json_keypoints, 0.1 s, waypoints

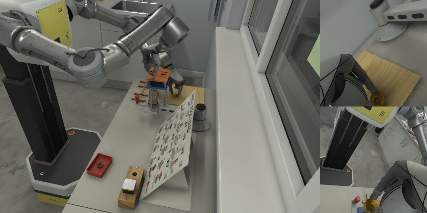R 594 -79 322, 0 0 -100, -84 54 0, 11, tips 15 31 134, 17 68 135, 7 48 68, -11 47 60. L 690 203 29, 0 0 -100, -94 34 0, 12, tips 15 -30 134, 17 -68 135, 7 -49 68, -11 -47 60. Base. Camera 779 -954 816, -12 78 -61, 98 19 5
{"right": {"points": [594.9, -79.4, 441.6, 607.6, -87.6, 321.5, 581.3, -70.6, 321.6], "thumb": [15.3, 30.8, 133.9], "index": [16.5, 68.3, 135.1], "middle": [7.2, 48.3, 67.9], "ring": [-10.7, 46.8, 60.4]}, "left": {"points": [690.1, 202.9, 149.5, 675.3, 207.9, 29.4, 705.2, 197.1, 29.5], "thumb": [15.3, -30.4, 133.9], "index": [17.0, -67.9, 135.4], "middle": [7.2, -49.0, 67.5], "ring": [-11.0, -46.9, 60.3]}, "base": [0.0, 0.0, 0.000]}

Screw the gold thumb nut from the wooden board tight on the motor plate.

{"right": {"points": [597.9, -49.9, 439.1, 606.1, -53.6, 319.0, 587.5, -46.3, 319.2], "thumb": [14.3, 44.8, 129.9], "index": [18.4, 55.1, 130.8], "middle": [7.1, 48.1, 67.9], "ring": [-10.7, 46.9, 60.4]}, "left": {"points": [690.9, 202.8, 150.2, 681.1, 205.7, 30.2, 700.0, 199.1, 30.2], "thumb": [16.1, -44.8, 130.1], "index": [18.1, -53.7, 131.2], "middle": [7.1, -48.2, 68.2], "ring": [-11.0, -47.0, 60.4]}, "base": [-0.1, 0.2, 0.001]}
